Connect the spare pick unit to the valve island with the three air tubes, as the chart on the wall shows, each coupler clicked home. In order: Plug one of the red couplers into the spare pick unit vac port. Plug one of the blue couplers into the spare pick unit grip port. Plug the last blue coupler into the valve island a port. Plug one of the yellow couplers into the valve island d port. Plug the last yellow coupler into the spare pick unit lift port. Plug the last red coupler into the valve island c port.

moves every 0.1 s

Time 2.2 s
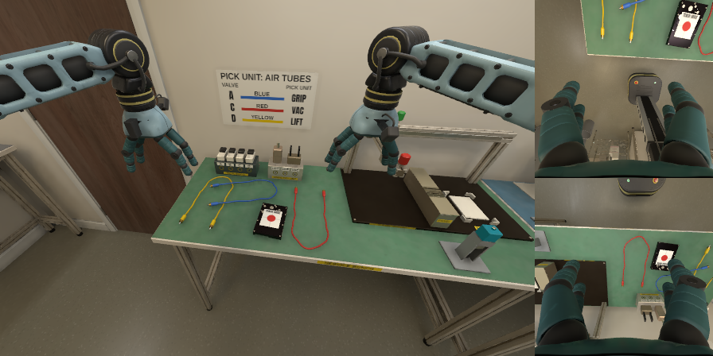C539 R553567347500600500400500509112t519434631i519566631m481566631r481434631e591525281 L440568348500600500600500491112t519566631i519434631m481434631r481566631e400525283

R500500498 L500499498
hold
hold
R501499499
L501500499
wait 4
R501499498 Lt500499500i500501500m500501500r500499500
R508496495 Lt500488500i500512500m500512500r500488500
R517493491 L502500498
R532487484 L503501497t500489500i500511500m500511500r500489500
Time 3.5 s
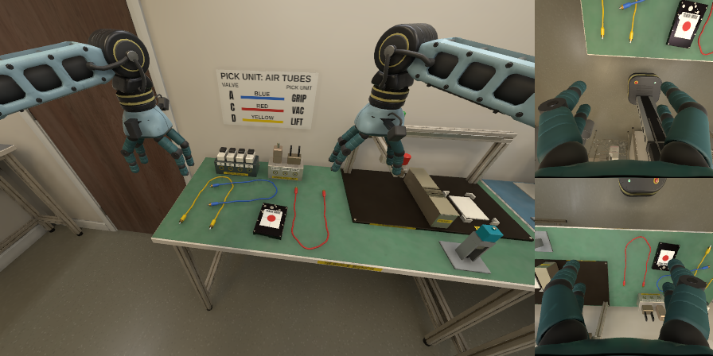C539 R556566346500600500400500509112t519434631i519566631m481566631r481434631e593525280 L440568348500600500600500491095t519555631i519444631m481444631r481556631e401525283

R545481478 L505502496t500489500i500511500m500511500r500489500
R554478475 L505502496t500489497i500511499m500511499r500489499
R558476473 L506502496i500509497m500509497r500491497
R558476473 L505502497t500493500i500512500m500512500r500488500
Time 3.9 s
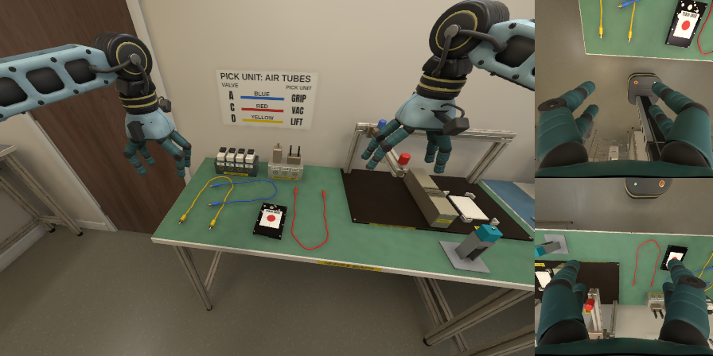C539 R573559339500600501400500509112t519434631i519566631m481566631r481434631e603525272 L442569347500600500600500491071t519543629i519456630m481456630r481544630e400525283

R556477474 L505503497t500498499i500503497m500503497r500497497
R547480478 Lt500493499i500511500m500511500r500489500
R535485483 L502502498t500487497i500520497m500520497r500480497
R521491489 Lt500502498i500497498m500497498r500502498
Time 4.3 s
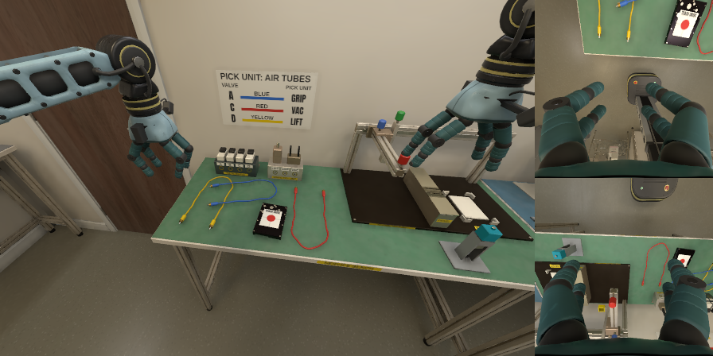C539 R588553332499600500400499509112t519434631i519566631m481566631r481434631e610525264 L443570347500600500600500491047t519533628i519470629m481470629r481530629e400525283

hold
R503498497 L500500499i500488499m500488499
Lt500503500
Lr500503500
L500499498
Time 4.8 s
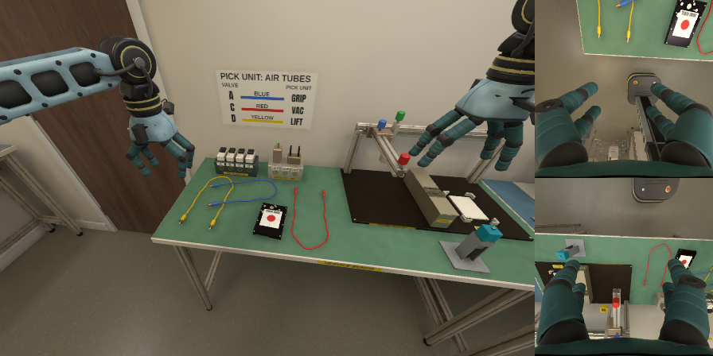C539 R589552332500600500400500509112t519434631i519566631m481566631r481434631e611525263 L443570347500600500600500491067t519542627i519459628m481459628r481541627e400525283

hold
hold
R500499497 L499499497
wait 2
L500499498
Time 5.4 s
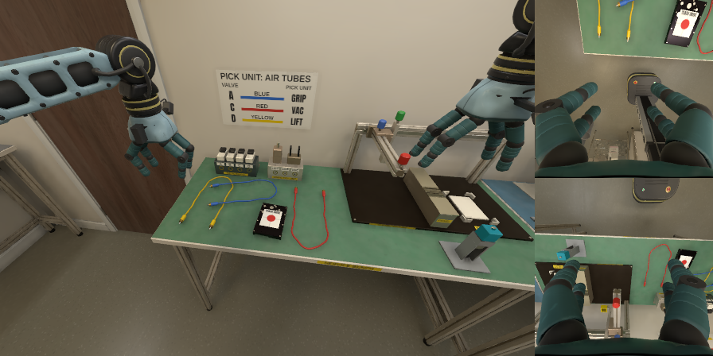C539 R589552331500600500400500509112t519434631i519566631m481566631r481434631e611525263 L443570346500600500600500491067t519542627i519459628m481459628r481542628e400525283

hold
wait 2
L503501497499501498500
L508503494498503495500
L516506491496505491500e501500501
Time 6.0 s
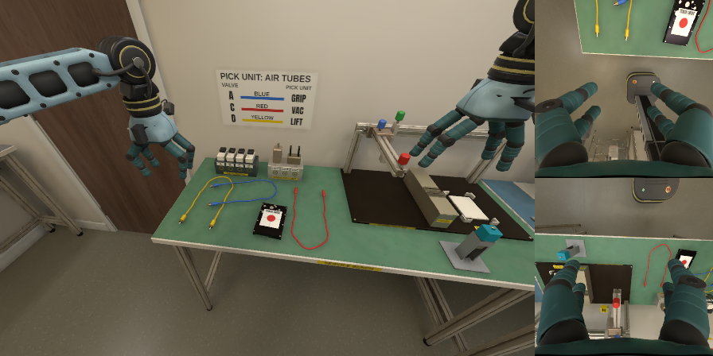C539 R589552331500600500400500509112t519434631i519566631m481566631r481434631e611525263 L444570346502600499599498490067t519542627i519459628m481459628r481542628e400525283

L524507487494507486500e501500501
L533508483492509480500e501500501
L540507479490510475500e499503501
L547505477489511470500e499504501
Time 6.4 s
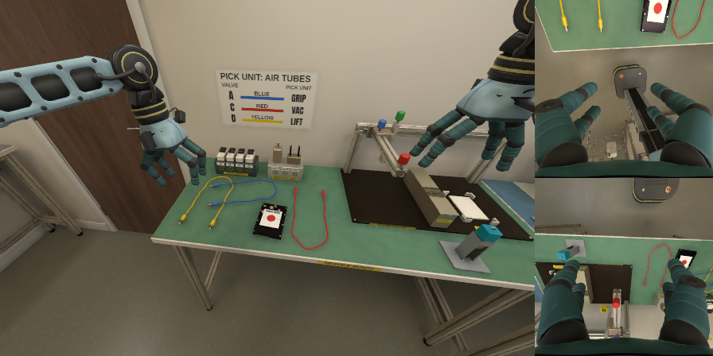C539 R589552331500600500400500509112t519434631i519566631m481566631r481434631e611525263 L454573341520597490596478482067t519542627i519458628m481458628r481542628e400525283

L553500475489510464500e498505501
L557493475489507459500e497505501
L559484478488503455500e496506500
L558475485488498453500e496507501
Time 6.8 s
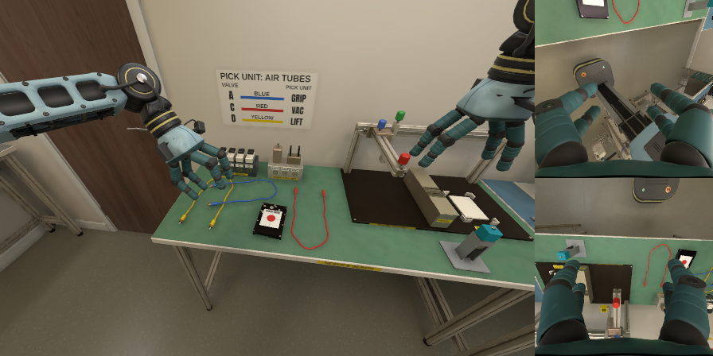C539 R589552331500600500400500509112t519434631i519566631m481566631r481434631e611525263 L473571333556579475576439478067t519542627i519458628m481458628r481542628e399527283

L553467495488491451500e496508501
L546462507488484451500e495508500
L537461522486475452500e495508499
L528464535479466457500e495508500
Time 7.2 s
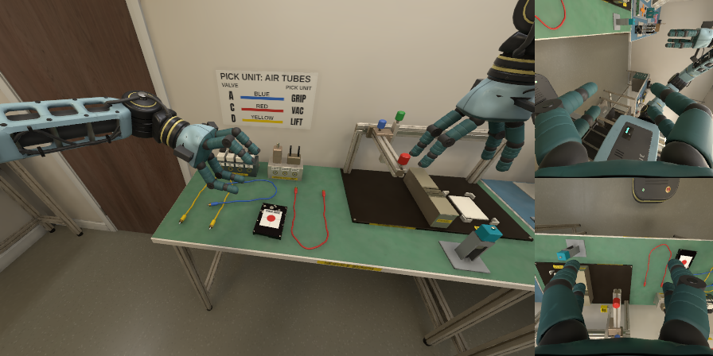C539 R589552331500600500400500509112t519434631i519566631m481566631r481434631e611525263 L491559334591535477535407497067t519542627i519458628m481458628r481542628e398528283

L525474544460457465500e497508501
L528492543431453474500e499508504
L533517535404453481500e502507506
L531541526392454487500
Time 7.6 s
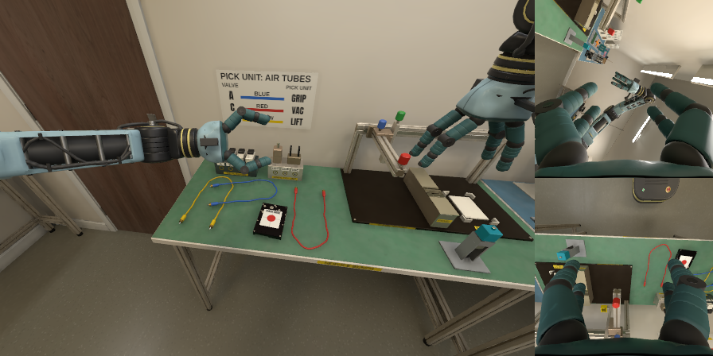C539 R589552331500600500400500509112t519434631i519566631m481566631r481434631e611525263 L501553348599501516491422561067t519542627i519458628m481458628r481542628e398530284

L521558522400454494500
L505565521418454504500
L490564519436456514500e516500513
L479560512448460521500e517499513
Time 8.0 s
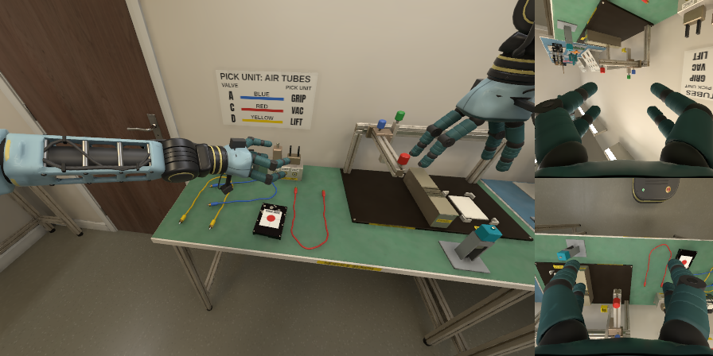C539 R589552331500600500400500509112t519434631i519566631m481566631r481434631e611525263 L504573358580534549447503585067t519542627i519458628m481458628r481542628e401531287

L473555500454464524500e518498513
L471548485457468525500e519498513
L471540472460472525500e518499512
L472532463463476525500e519499512
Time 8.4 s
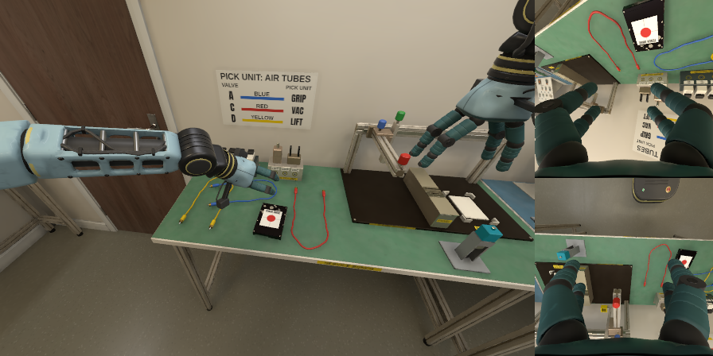C539 R589552331500600500400500509112t519434631i519566631m481566631r481434631e611525263 L495590356547576545417521552067t519542627i519458628m481458628r481542628e406531291

L473524458466479524500e518500511
L476516456469483523500e517500510
L478509457472487521500e515501509
L480503461476490518500e513501508
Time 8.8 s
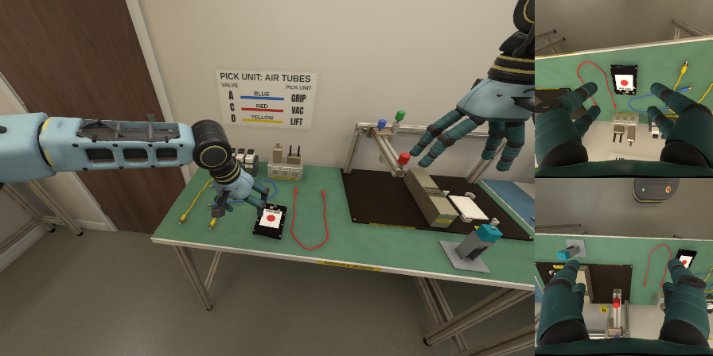C539 R589552331500600500400500509112t519434631i519566631m481566631r481434631e611525263 L486597342519596521405512527067t519542627i519458628m481458628r481542628e410530293

L483500466480492516500e511501507
L487498472485494513500e510501506
L490497479489496510500
L494498487493498506500
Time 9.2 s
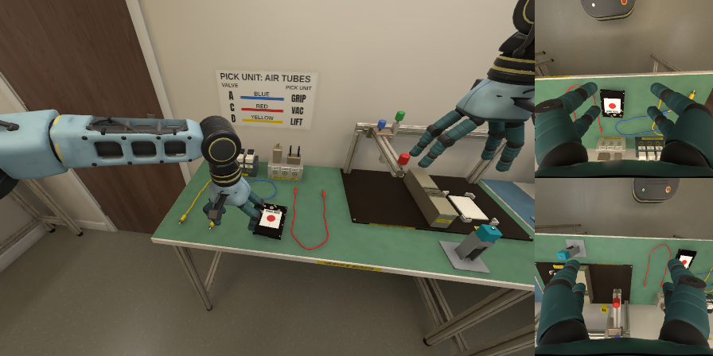C539 R589552331500600500400500509112t519434631i519566631m481566631r481434631e611525263 L481598332503600504402502518067t519542627i519458628m481458628r481542628e413530295

hold
L498499497
hold
hold
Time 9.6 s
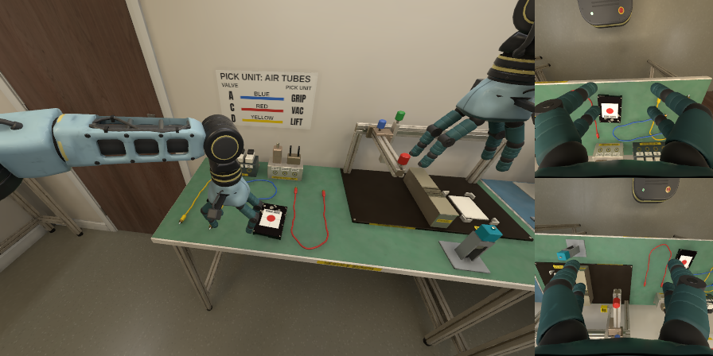C539 R589552331500600500400500509112t519434631i519566631m481566631r481434631e611525263 L481597331500600500402500518067t519542627i519458628m481458628r481542628e413530295

hold
hold
L499500499
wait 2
B501500500
B505498500
B511495500
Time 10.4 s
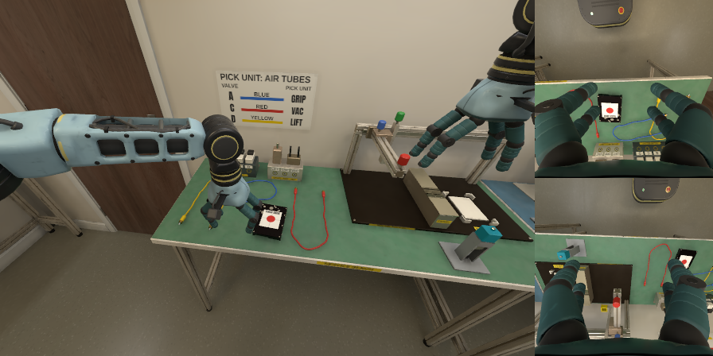C539 R590552331500600500400500509112t519434631i519566631m481566631r481434631e611525264 L481597331500600501402500518067t519542627i519458628m481458628r481542628e413531296

B519493500
B526490500
B532488500
B537486500
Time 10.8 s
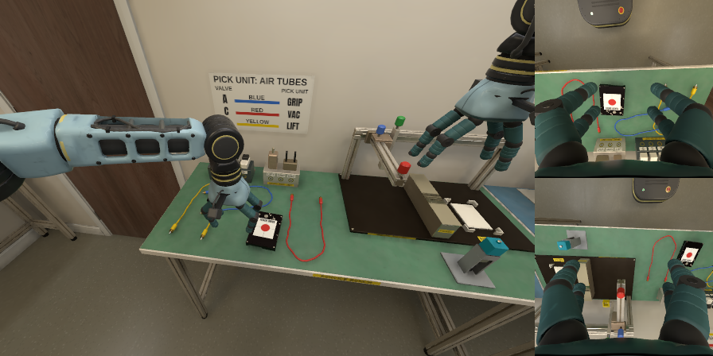C539 R590552332500600500400500509112t519434631i519566631m481566631r481434631e610525262 L481598331500600500402500518067t519542627i519458628m481458628r481542628e413531294

L500499499 B543484499
B547482499
B550481500
B552480500
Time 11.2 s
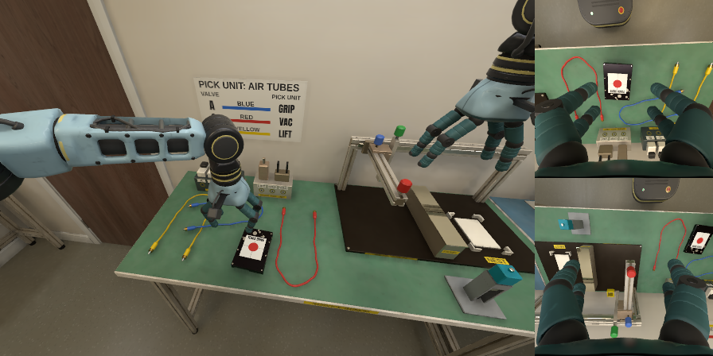C539 R589552332500600500400500509112t519434631i519566631m481566631r481434631e609525261 L481597331500600500402500518067t519542627i519458628m481458628r481542628e412531293

B554479500
B554479500
R499499498 B553480500
B551480499
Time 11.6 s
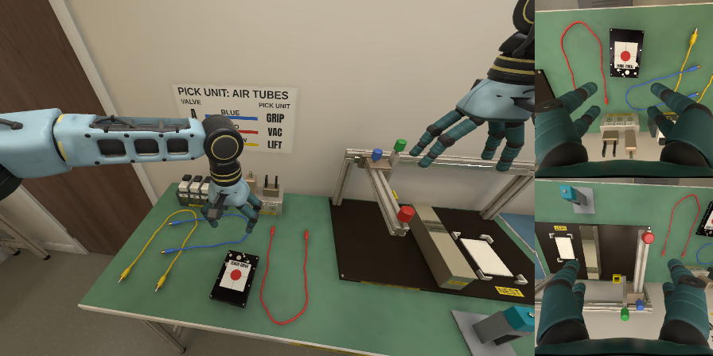C539 R589552331500600500400500509112t519434631i519566631m481566631r481434631e609525260 L480597331500600500402500518067t519542627i519458628m481458628r481542628e412530292

B549481499
B545483500
B540485500
B535486500
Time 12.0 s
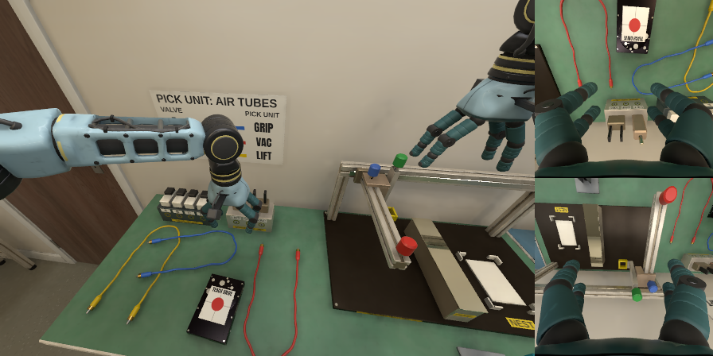C539 R589552331500600500400500509112t519434631i519566631m481566631r481434631e610525260 L480597330500600500402500518067t519542627i519458628m481458628r481542628e412530292

L498499497500500500500 B530489500
B523491500
B516494500
B509497500
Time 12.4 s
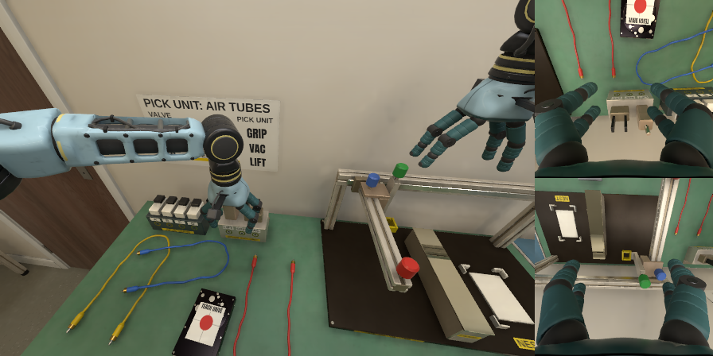C539 R589552331500600500400500509112t519434631i519566631m481566631r481434631e610525261 L480597330500600500402500518067t519542627i519458628m481458628r481542628e412530294

hold
hold
hold
hold
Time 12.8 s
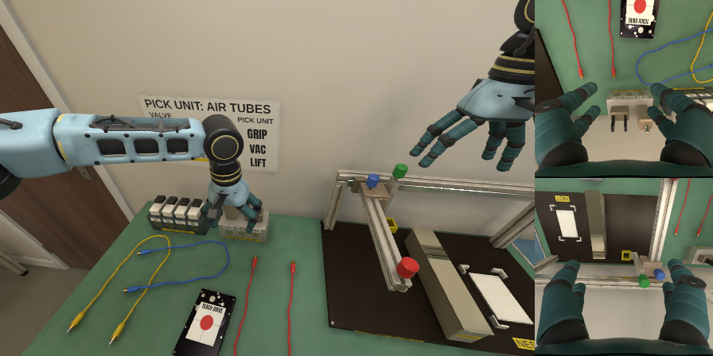C539 R589552331500600500400500509112t519434631i519566631m481566631r481434631e611525263 L481597331500600500402500518067t519542627i519458628m481458628r481542628e414530296

hold
hold
hold
hold
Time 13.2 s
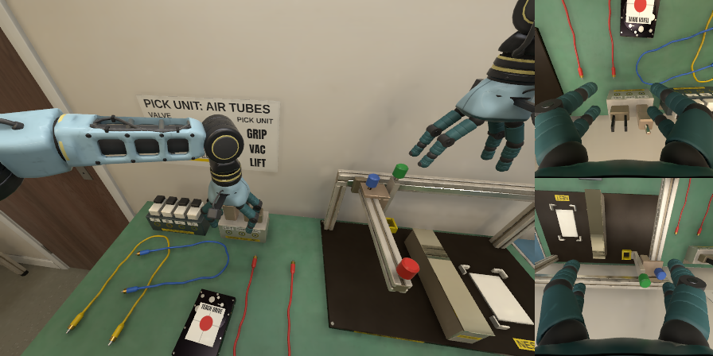C539 R589552331500600500400500509112t519434631i519566631m481566631r481434631e611525263 L480597331500600500402500518067t519542627i519458628m481458628r481542628e413530295

L500505498t500498497i500503494m500503494r500496494
L502513499t500486484i500514484m500514484r500486484
L505527499t500486485i500514485m500514485r500486485
L507539500t500489488i500511488m500511488r500489488
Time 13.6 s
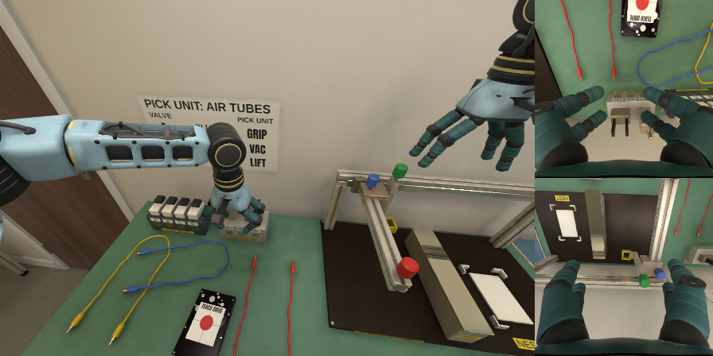C539 R589552331500600500400500509112t519434631i519566631m481566631r481434631e611525263 L482603331500600500402500518041t519528613i519471614m481471614r481529614e414532296

L510551499499500500500t500492494i500508493m500508493r500492493e514520513
L511559498t500498499i500503498m500503498r500497498e519524515
L512564498499500500500t500494497i500510495m500510495r500490495e521527515
L512565498t500498499i500502499m500502499r500498499e521530514
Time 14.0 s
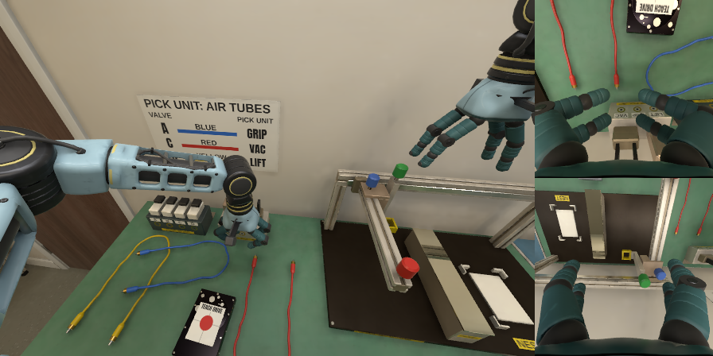C539 R589552331500600500400500509112t519434631i519566631m481566631r481434631e611525263 L485622331499600498402499518027t519522609i519479609m481479609r481521609e419539301

L511562498i500502499m500502499r500498499e523530513
L510555498500500499500i500498500m500498500r500502500
L508543498i500499500m500499500r500501500
L506530498
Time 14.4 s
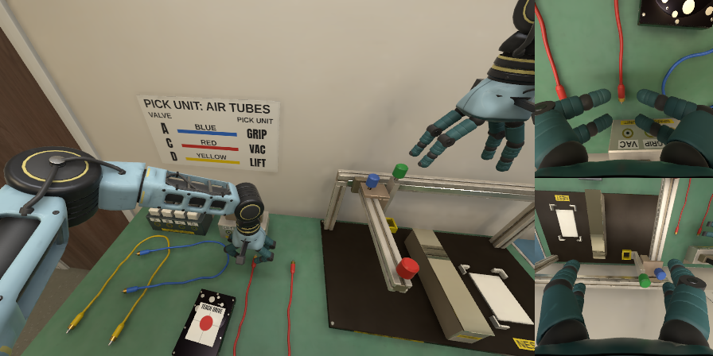C539 R589552331500600500400500509112t519434631i519566631m481566631r481434631e611525263 L489639331499600497402500518027t519522609i519478609m481478609r481522609e426548304

hold
L501507499
hold
hold
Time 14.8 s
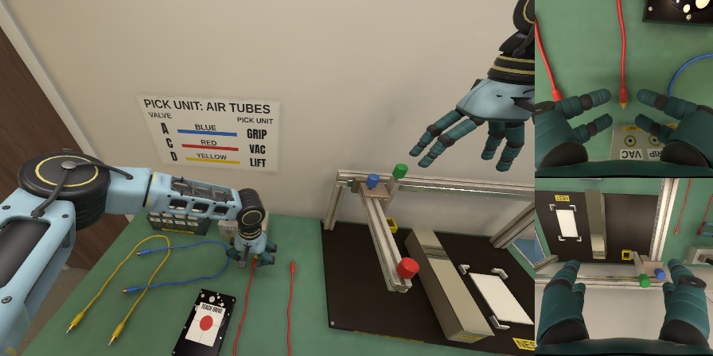C539 R589552331500600500400500509112t519434631i519566631m481566631r481434631e611525263 L490642331500600498402500518027t519522609i519478609m481478609r481522609e427551305

L499500499
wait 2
L499507496500499500500
L498515493500498500500
L498522492
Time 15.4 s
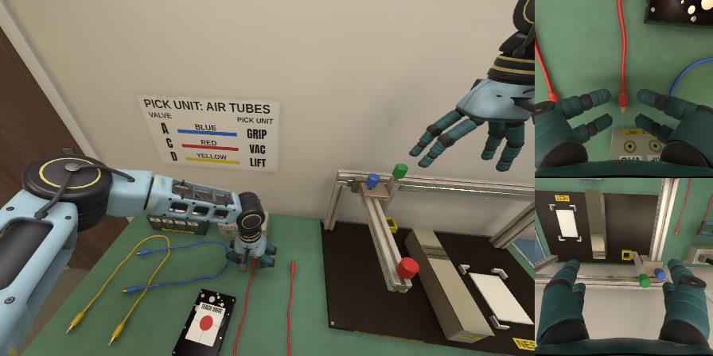C539 R589552331500600500400500509112t519434631i519566631m481566631r481434631e611525263 L489645329500600498401500516027t519522609i519478609m481478609r481522609e428552305

L498525492500498500500
L498523494
L499519496e506508501
L499511498500500500500
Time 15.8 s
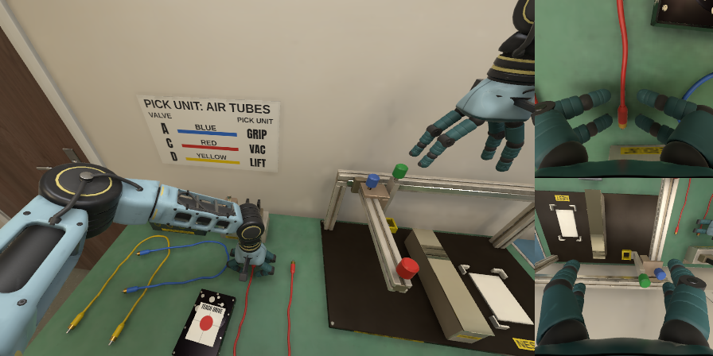C539 R589552331500600500400500509112t519434631i519566631m481566631r481434631e611525263 L489653328499600497401500515027t519522609i519478609m481478609r481522609e429556305

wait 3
L499500499
hold
L499501500
L499502501
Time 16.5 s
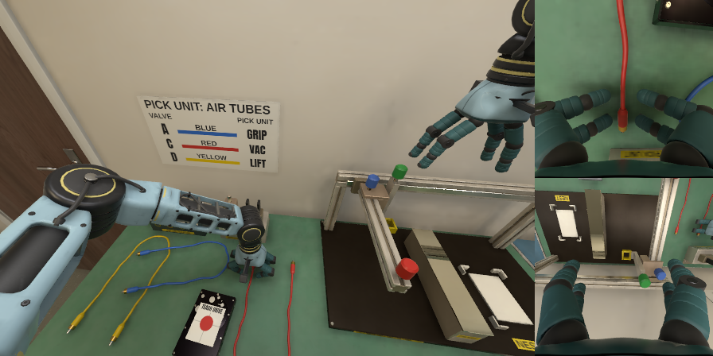C539 R589552331500600500400500509112t519434631i519566631m481566631r481434631e611526263 L489654328499600497401500515027t519522609i519478609m481478609r481522609e430557306

L500504501
L500504502
L500504502
L500504502
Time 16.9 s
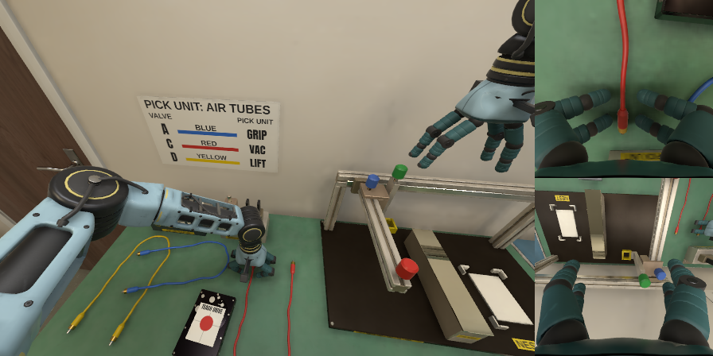C539 R589552331500600500400500509112t519434631i519566631m481566631r481434631e611526263 L489655329499600497401500515027t519522609i519478609m481478609r481522609e430558306

L500504502
L499505502
L499505502
L499499499
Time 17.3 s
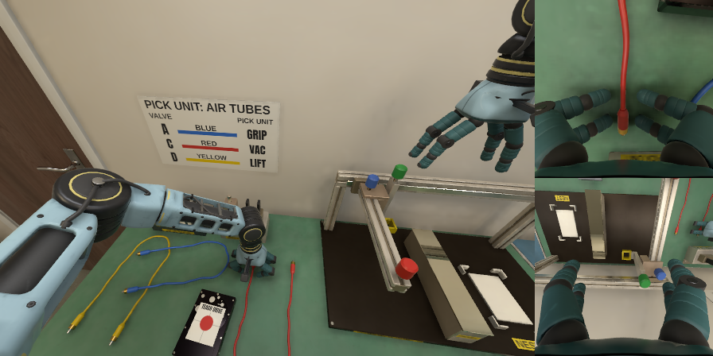C539 R589552331500600500400500509112t519434631i519566631m481566631r481434631e611526263 L489656330499600497401500515027t519522609i519478609m481478608r481522608e431559306

hold
Lm500499501r500500501
hold
Lm500500501
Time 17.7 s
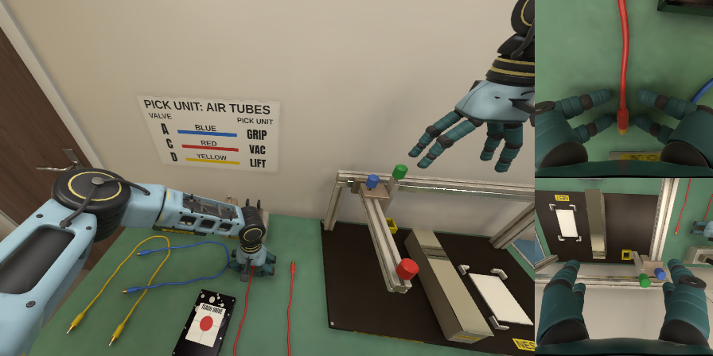C539 R589553331500600500400500509112t519434631i519566631m481566631r481434631e611526263 L489656329499600497401500515027t519522609i519478609m481478609r481522609e431559306

L499500498m500500501
hold
L499501498
L499502499t500495500i500505500m500505500r500495500
hold
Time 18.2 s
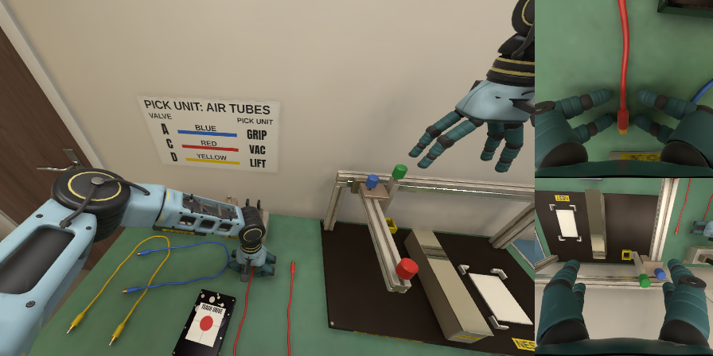C539 R589552331500600500400500509112t519434631i519566631m481566631r481434631e611526263 L489656330500600497401500515026t519521609i519479609m481479609r481521609e431559306

Lt500495500r500495500
Lt500495500i500505500m500505500r500495500
L499502499t500495500i500505500r500495500
Lt500495500i500505500m500504500
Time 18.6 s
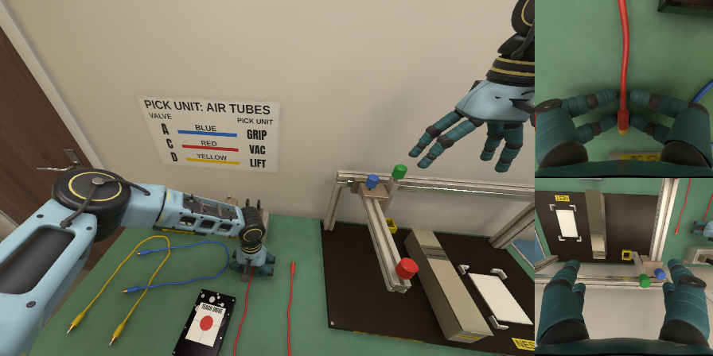C539 R589552331500600500400500509112t519434631i519566631m481566631r481434631e611526263 L489656330499600498401500515013t519514609i519485609m481484608r481515608e431559306

Lt500495500i500505500m500504501r500496501
Lt500495500i500505500m500504501r500496501
Lt500495500i500505500m500499501r500501501
Lt500495500i500505500
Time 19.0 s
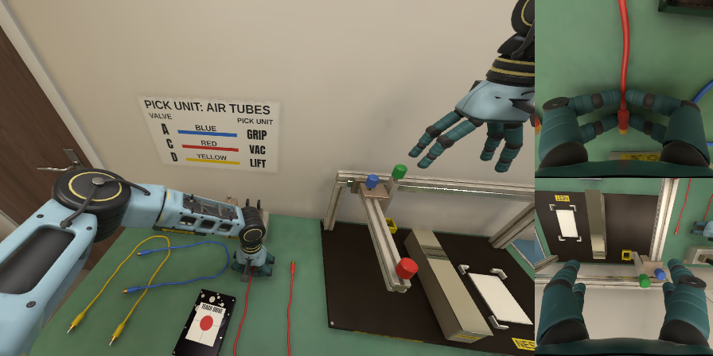C539 R589552331500600500400500509112t519434631i519566631m481566631r481434631e611526263 L490656330500600498401500515002t519508610i519490609m481486609r481513609e431559306

Lt500495499i500505500
Lt500499499i500501499m500501500r500499500
L499502498t500495495i500508494m500508495r500492495
Lt500490491i500514487m500515489r500485489
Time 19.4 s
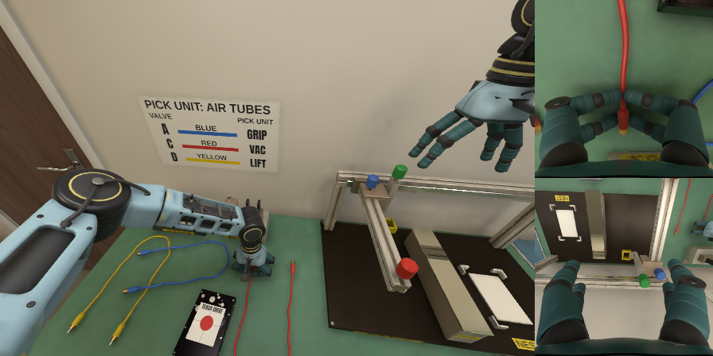C539 R589553331500600500400500509112t519434631i519566631m481566631r481434631e611526263 L489656330499600497401500515000t519507609i519491609m481486608r481513608e431559306

Lt500487488i500518483m500518485r500482485
Lt500488489i500517484m500517486r500483486
Lt500488490i500517485m500517487r500484487
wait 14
L499495499
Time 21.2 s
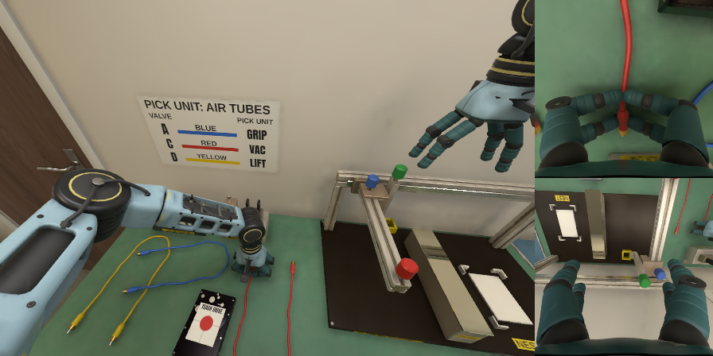C539 R589552331500600500400500509112t519434631i519566631m481566631r481434631e611526263 L489657329499600497401500515000t519506608i519492608m481488607r481511607e431559306

L499487499
L499474500500500499500
L499463502
L498459508
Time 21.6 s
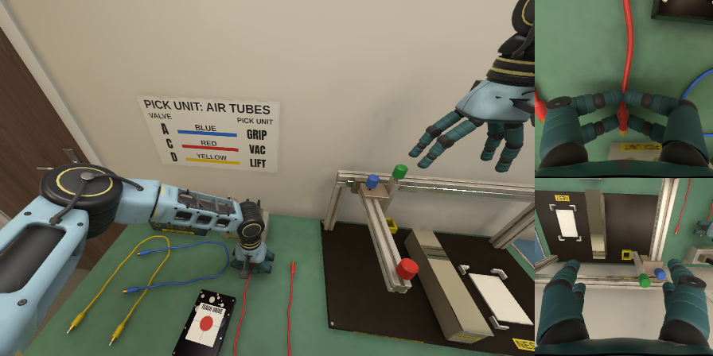C539 R589552331500600500400500509112t519434631i519566631m481566631r481434631e611525263 L489650330500600498401500515000t519506608i519492608m481488608r481511607e428555305

L497463513501500500500e497481499
L497475518
L497489520501501500500
L498505516
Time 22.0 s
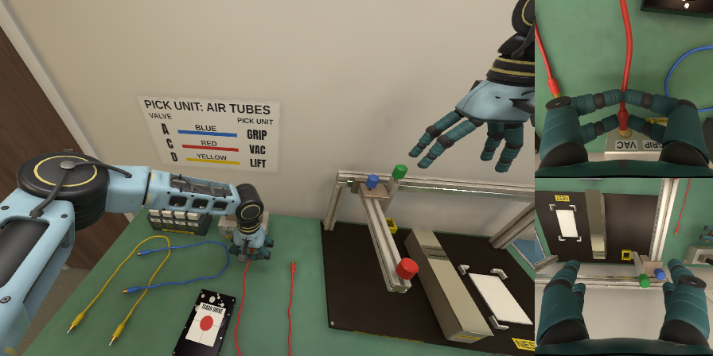C539 R589552331500600500400500509112t519434631i519566631m481566631r481434631e611526263 L489641335500600498401500515000t519506608i519492608m481488608r481511607e427551305

L498517511
L498520505
L498518502
L499511499
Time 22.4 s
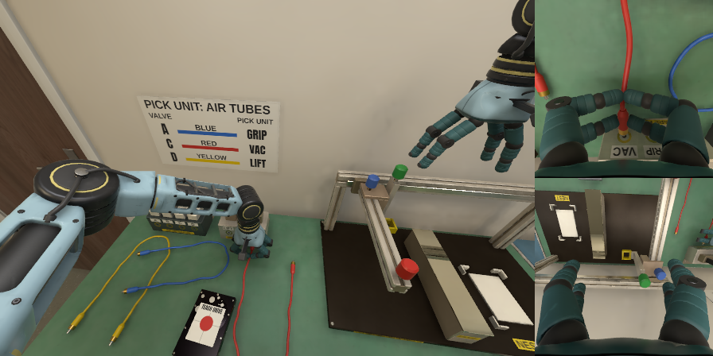C539 R589552331500600500400500509112t519434631i519566631m481566631r481434631e611526263 L488646338500600498401500516000t519506608i519492608m481488608r481511607e429555305

L499506499
hold
hold
hold
hold
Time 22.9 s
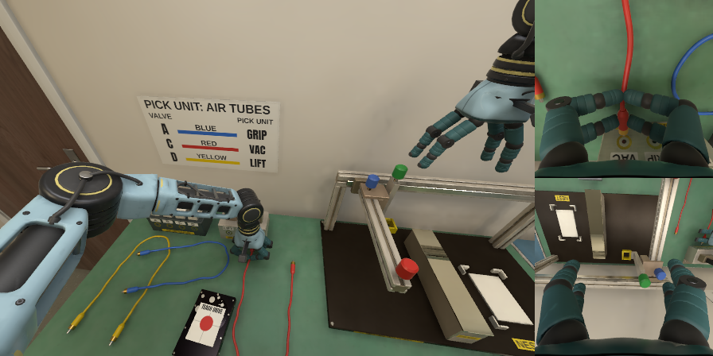C539 R589552331500600500400500509112t519434631i519566631m481566631r481434631e611526263 L488648338500600499401500516000t519506608i519492608m481488608r481511607e429556306

hold
L500500500
L500500503
L500501505
L500501506
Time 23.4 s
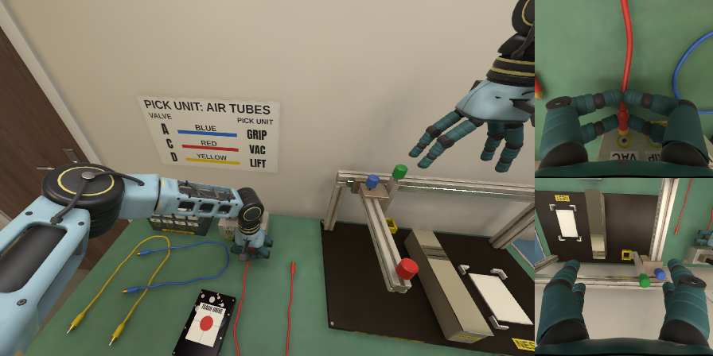C539 R589552331500600500400500509112t519434631i519566631m481566631r481434631e611526263 L488648339500600498401500516000t519506608i519492608m481488608r481511607e430556306

L500501506
L500500506
L500499506501500500500
L500499506
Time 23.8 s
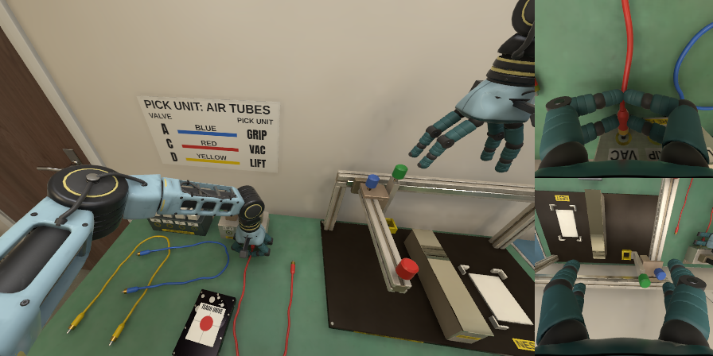C539 R589552331500600500400500509112t519434631i519566631m481566631r481434631e611526263 L489649341500600499401500516000t519506608i519492608m481488608r481511607e431557306

L501499505
L500499505
L500499506
L500500507
